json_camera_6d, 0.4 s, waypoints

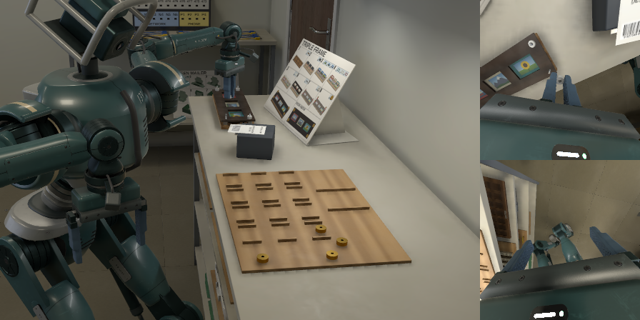R -237 158 1081, -3 92 39, -84 19 -51, 110. L -36 -222 1996, -2 92 38, -55 31 -78, 14. Base. Camera 1513, 3 -92 -39
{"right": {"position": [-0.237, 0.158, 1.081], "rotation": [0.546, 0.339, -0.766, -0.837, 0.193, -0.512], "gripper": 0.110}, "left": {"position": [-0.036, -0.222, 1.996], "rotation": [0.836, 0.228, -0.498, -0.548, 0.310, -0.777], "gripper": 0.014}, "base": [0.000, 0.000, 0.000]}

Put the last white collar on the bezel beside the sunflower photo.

{"right": {"position": [-0.237, 0.158, 1.081], "rotation": [0.546, 0.339, -0.766, -0.837, 0.192, -0.512], "gripper": 0.110}, "left": {"position": [-0.052, -0.200, 2.049], "rotation": [0.836, 0.233, -0.497, -0.548, 0.315, -0.775], "gripper": 0.008}, "base": [0.000, 0.000, 0.000]}
